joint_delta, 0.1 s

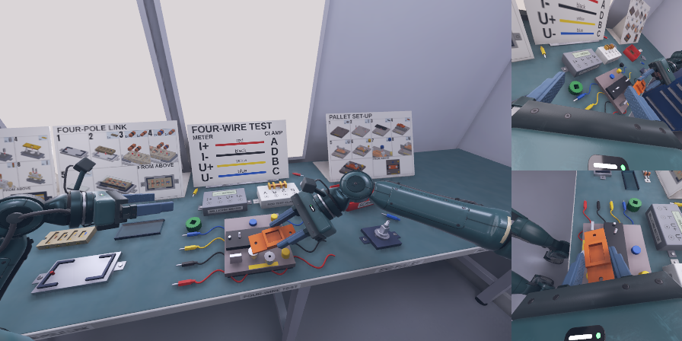R joints 81 37 -88 98 124 -54 104, 426 10 96, -20 75 -63, 87 43 23, 44. L joints -10 43 34 130 -94 69 -5, 415 311 165, 72 -56 -40, -48 -83 28, 110. Torso joints 248. Base. Camera 118 15 460, 85 14 -51, 17 -99 0

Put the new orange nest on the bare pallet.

R492498491486551503584490 L501501500500501500501500 T499 B500500500
